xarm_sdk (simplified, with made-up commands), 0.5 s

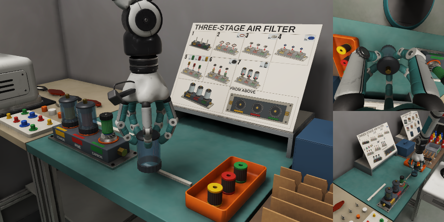R 352 -193 118, 0 0 -100, 71 70 0, 48, tips 0 -32 145, 29 -10 145, 19 25 146, -17 27 146, -30 -13 146. Base. Camera -79 -615 391, 72 61 -33, 64 -77 -3
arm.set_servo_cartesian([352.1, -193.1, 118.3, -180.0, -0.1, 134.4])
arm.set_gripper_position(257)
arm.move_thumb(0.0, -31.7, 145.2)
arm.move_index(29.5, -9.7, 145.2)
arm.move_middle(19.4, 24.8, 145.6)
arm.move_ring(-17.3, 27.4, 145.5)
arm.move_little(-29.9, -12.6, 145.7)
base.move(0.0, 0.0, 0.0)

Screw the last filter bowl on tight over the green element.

arm.set_servo_cartesian([364.2, -120.3, 204.8, -179.9, -0.3, 189.5])
arm.set_gripper_position(178)
arm.move_thumb(0.0, -18.6, 139.5)
arm.move_index(12.1, -4.5, 137.1)
arm.move_middle(6.1, 8.4, 136.2)
arm.move_ring(-8.6, 7.4, 136.6)
arm.move_little(-10.0, -0.5, 135.9)
base.move(0.1, 0.0, 0.0)
